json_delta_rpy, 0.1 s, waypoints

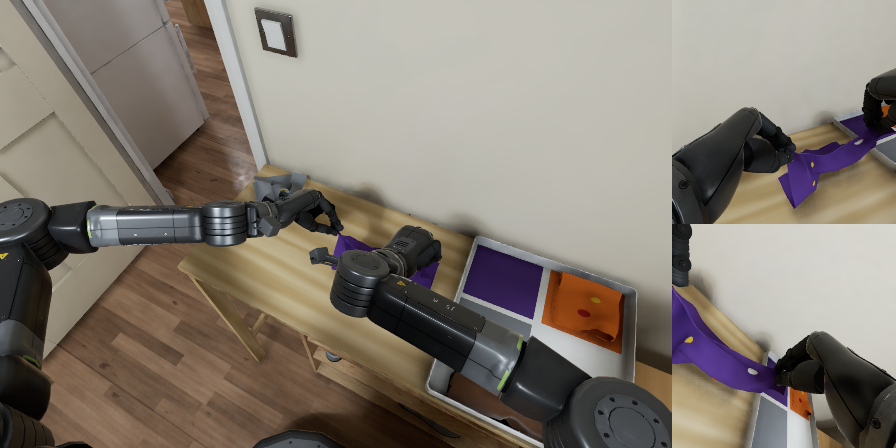R 540 -69 1008, 27 -30 -91, 96 -2 29, 0, tips 14 42 126, 24 53 126, 4 52 128, -11 43 56, -22 41 51. L 545 110 1006, 22 -58 -78, -96 1 -28, 0, tips 15 -41 125, 24 -51 126, 7 -47 124, -10 -43 56, -22 -41 51. Base. Camera 182 -123 1613, 50 31 -81, 47 -88 -5

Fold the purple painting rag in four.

{"right": {"position": {"x": -19.7, "y": -1.2, "z": -15.3}, "rotation": {"roll": -1.1, "pitch": -0.7, "yaw": -0.3}, "thumb": {"thumb_x": 3.0, "thumb_y": 21.0, "thumb_z": -7.1}, "index": {"index_x": -2.1, "index_y": -8.6, "index_z": -3.3}, "middle": {"middle_x": 1.2, "middle_y": -12.2, "middle_z": -6.2}, "ring": {"ring_x": -0.2, "ring_y": 0.3, "ring_z": -0.2}, "little": {"little_x": 0.4, "little_y": 0.0, "little_z": 0.0}}, "left": {"position": {"x": -19.4, "y": -0.4, "z": -14.4}, "rotation": {"roll": -0.4, "pitch": -1.3, "yaw": -0.2}, "grip": 0.01, "thumb": {"thumb_x": 1.1, "thumb_y": -17.7, "thumb_z": -6.5}, "index": {"index_x": -2.9, "index_y": 8.8, "index_z": -3.9}, "middle": {"middle_x": -1.3, "middle_y": 5.6, "middle_z": -3.2}, "ring": {"ring_x": -0.4, "ring_y": 0.4, "ring_z": 0.0}, "little": {"little_x": 0.5, "little_y": 0.2, "little_z": 0.1}}, "base": {"forward": -0.3, "left": 0.0, "turn_left": 0.0}}
